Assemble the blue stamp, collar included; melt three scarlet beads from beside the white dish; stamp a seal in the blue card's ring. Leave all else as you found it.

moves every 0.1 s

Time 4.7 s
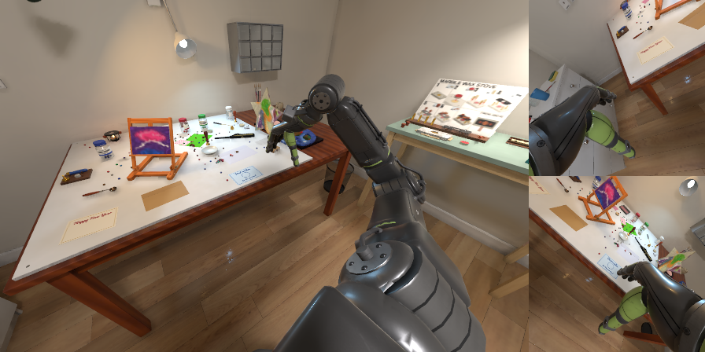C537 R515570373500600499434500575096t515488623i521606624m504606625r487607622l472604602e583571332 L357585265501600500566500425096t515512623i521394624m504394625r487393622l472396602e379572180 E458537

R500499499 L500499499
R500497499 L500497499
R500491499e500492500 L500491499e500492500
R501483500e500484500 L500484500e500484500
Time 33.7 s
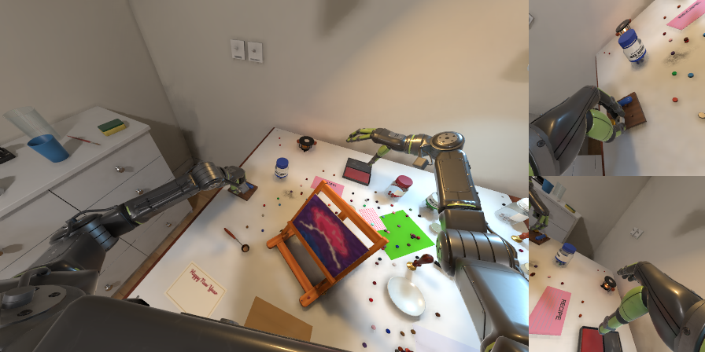C548 R588606377464587535438450560096t515488623i521606624m504606625r487607622l472604602e600588279 L476635359503600506459507409012t515469624i524445626m506440625r490459560l478460555e400596294 E510548

L496486503
L491492507
L487497511
L486499512
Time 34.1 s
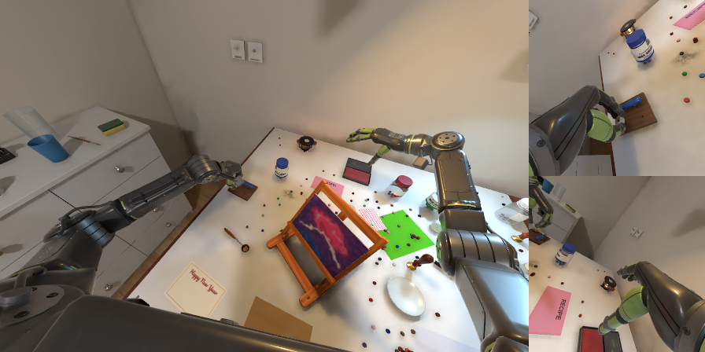C548 R588606377464587535438450560096t515488623i521606624m504606625r487607622l472604602e600588279 L472633363503600506459506409012t515469624i524445626m506440625r490459560l478460555e398593295 E510548

L488500510
L493500505
hold
hold
hold
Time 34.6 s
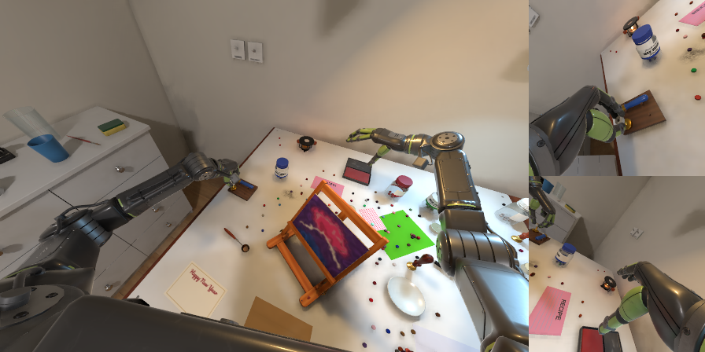C548 R588606377464587535438450560096t515488623i521606624m504606625r487607622l472604602e600588279 L469633366503600506459506409012t515469624i524445626m506440625r490459560l478460555e397592295 E510548

L500500499501500502500
L500501498501500503500
L501501498
L500501499
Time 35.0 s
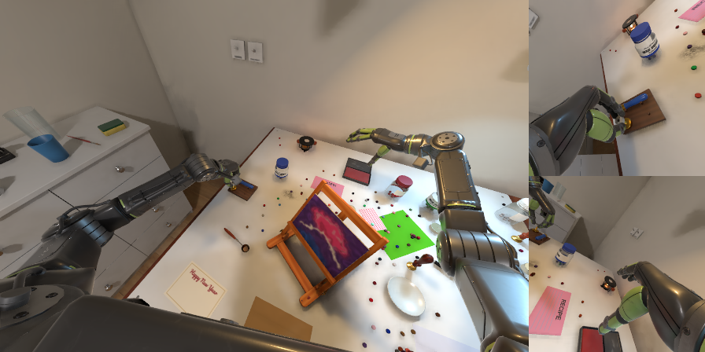C548 R588606377464587535438450560096t515488623i521606624m504606625r487607622l472604602e600588279 L470634365500600507459506409012t515469624i524445626m506440625r490459560l478460555e398593295 E510548

L500501499
L500501499
L500501499
L500502499
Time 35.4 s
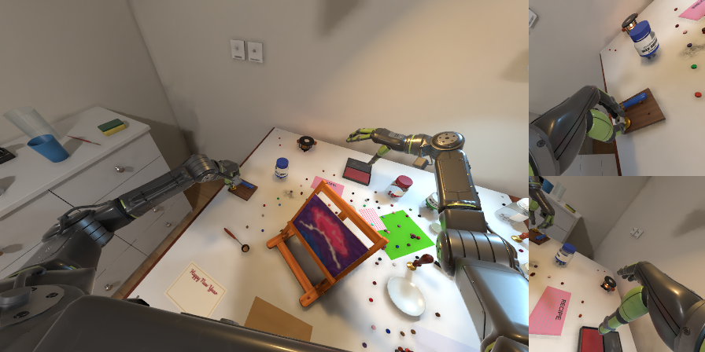C548 R588606377464587535438450560096t515488623i521606624m504606625r487607622l472604602e600588279 L470635365500600507459506409012t515469624i524445626m506440625r490459560l478460555e398593295 E510548

L500502499
L500502499
L500503499
L500503499
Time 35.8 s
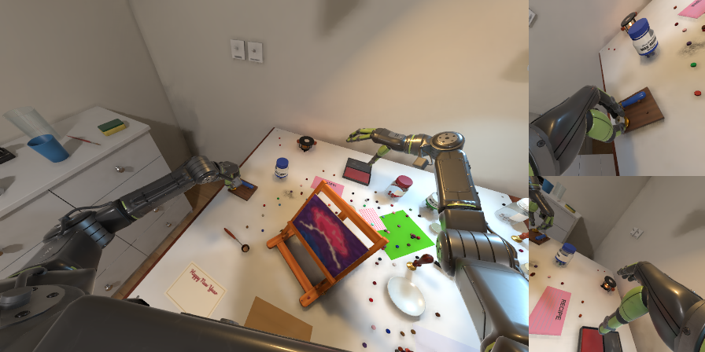C548 R588606377464587535438450560096t515488623i521606624m504606625r487607622l472604602e600588279 L470636365500600507459506409012t515469624i524445626m506440625r490459560l478460555e398594294 E510548

L500503499
L500503499
L499503499
L499502499
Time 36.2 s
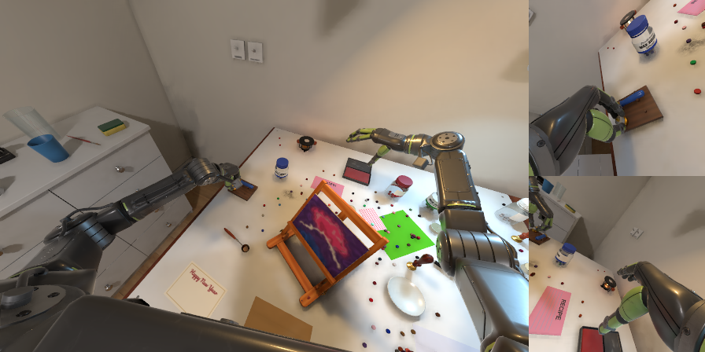C548 R588606377464587535438450560096t515488623i521606624m504606625r487607622l472604602e600588279 L469638365500600507459506409012t515469624i524445626m506440625r490459560l478460555e398594294 E510548

L500501500
hold
L500500499
hold
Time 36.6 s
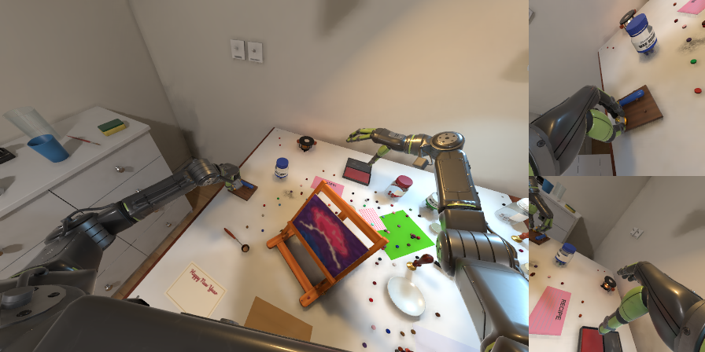C548 R588606377464587535438450560096t515488623i521606624m504606625r487607622l472604602e600588279 L470639365500600507459506409012t515469624i524445626m506440625r490459560l478460555e398595294 E510548

hold
Lt501495499i500502499l501500500
Lt500498500i500501500m500501500
Lt500501500i500499500m500499500l499500500
Lt500503500i500497500m500497500l499500500
Lt500505500i500495500m500495500
Lt500506500i500489500m500494500r500500502l501500501
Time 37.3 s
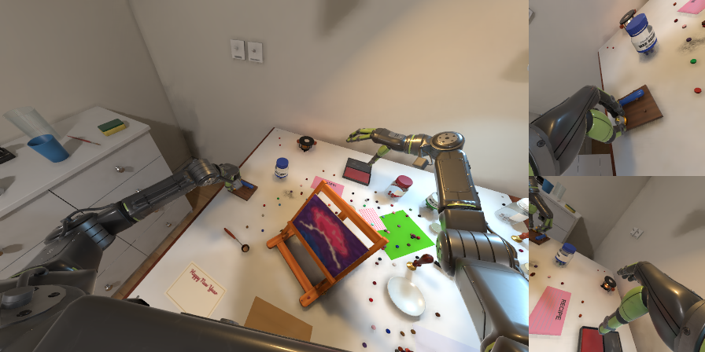C548 R588606377464587535438450560096t515488623i521606624m504606625r487607622l472604602e600588279 L469639365500600507459506409017t514471624i524442626m506437625r490459560l477460555e398595294 E510548

Lt500502500i500491500m500497500l501501503
Lr500500503l501501503
Lt501498500i500499500l501501503
L500494499r500500502
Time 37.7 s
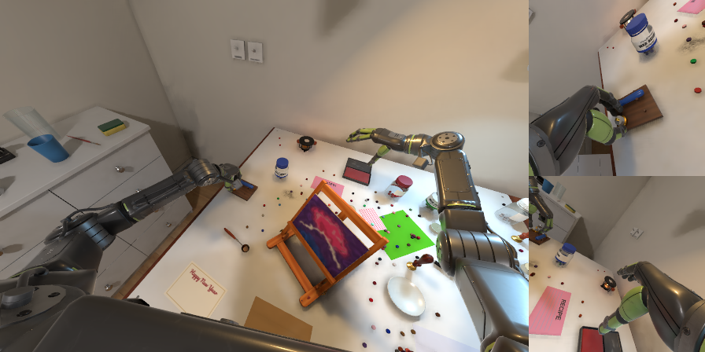C548 R588606377464587535438450560096t515488623i521606624m504606625r487607622l472604602e600588279 L469639365500600507459506409025t514473624i524433626m506434625r490459563l478461558e398595294 E510548

L500486499r500500502
L502481501501500503500l500500501
L505481502503501507500
L512485504506503514500r500501501
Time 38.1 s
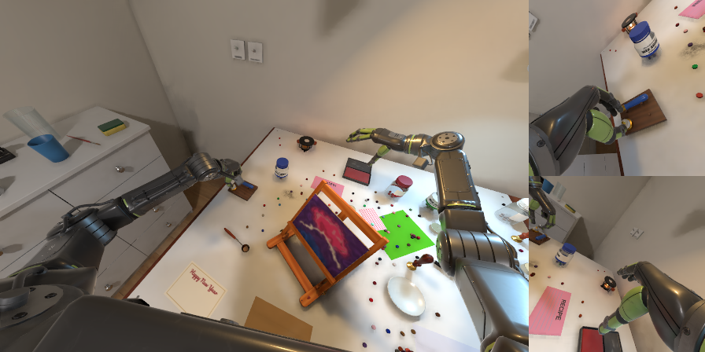C548 R589606377464587535438450560096t515488623i521606624m504606625r487607622l472604602e600588279 L470632366495600509458506409024t515473624i524434626m506434625r490459565l478461559e400593296 E510548

L517489506509505522500
L520492507510506526500
L519493507510505525500e534497524
L515494506508504521500
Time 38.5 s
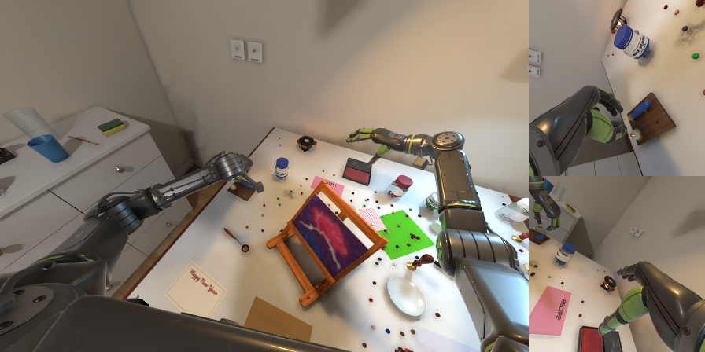C548 R588607377464587535438450560096t515488623i521606624m504606625r487607622l472604602e600588279 L477629370463590524449503414024t515473624i524434626m506434625r490460566l478461559e413593306 E510548

L511496504507504516500
L506498502504502510500
hold
hold
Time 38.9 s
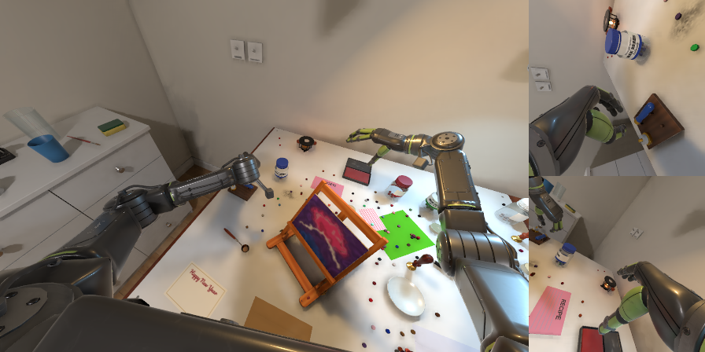C548 R588607377464587535438450560096t515488623i521606624m504606625r487607622l472604602e599588279 L480628371450581531447500416024t515473624i524434626m506434625r490460566l478461559e419593310 E510548

L499499499
hold
Li500499500
Lt500506501i499492501m499505497
Lt500519502i497478502m499518482
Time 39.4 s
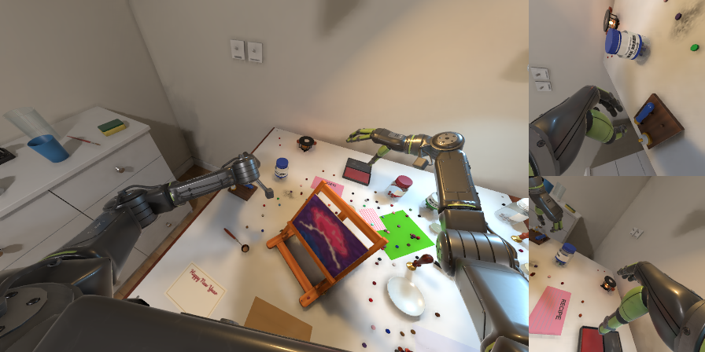C548 R588607377464587535438450560096t515488623i521606624m504606625r487607622l472604602e600588279 L480628371450581531446500416027t515475625i523430626m506437623r490460566l478461559e419593309 E510548

Lt500532500i496468500m499522465
Lt500533498i493470497m500514459
Lt500523497i495481496m500506471
Li495492497m501502486
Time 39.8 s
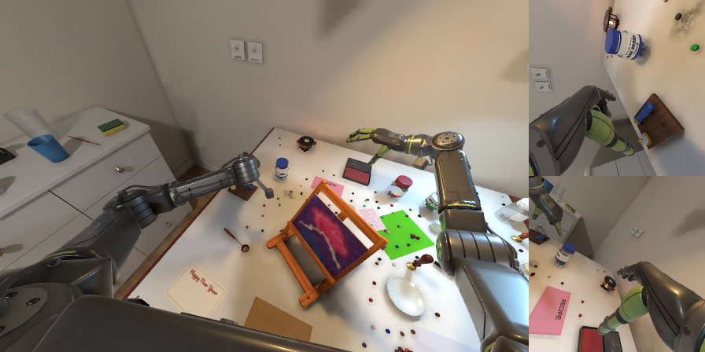C548 R588607377464587535438450560096t515488623i521606624m504606625r487607622l472604602e600588279 L480628371451581531446500416069t515510624i517396624m506456580r490460566l478461559e419593309 E510548

Li498497499m501501493
Lm501500495
hold
Lt500498501i500502501
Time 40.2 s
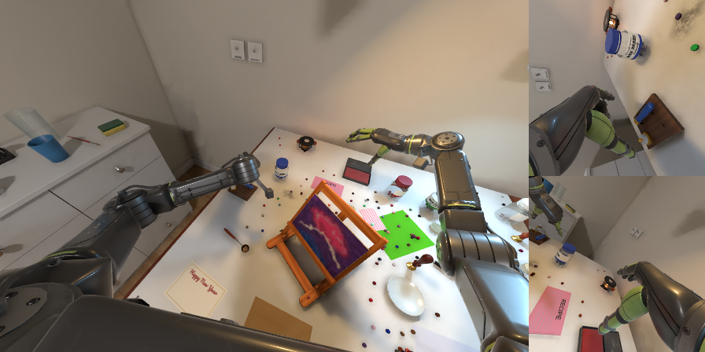C548 R588607377464587535438450560096t515488623i521606624m504606625r487607622l472604602e600588279 L480628371451581531447500416072t515512623i515394624m506457574r490460566l478461559e419593309 E510548

L499501499t500485501i500512502
L499505499501501500500t500484501
L499509499t500487501i500513500
L499510499i500511491
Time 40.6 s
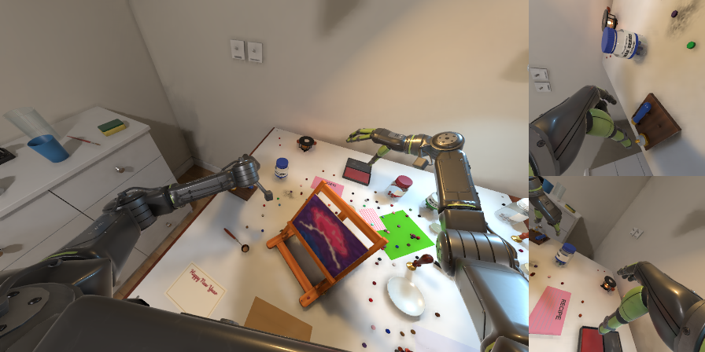C548 R588607377464587535438450560096t515488623i521606624m504606625r487607622l472604602e600588279 L479631371451581532446500416048t515496627i515409625m507457574r490460566l478461559e419594309 E510548

L500509499500501500500t500499499i500511487
L500508499t500501497i501511483
L499509499t500497494i501510489
L499509499t500492487i501511495
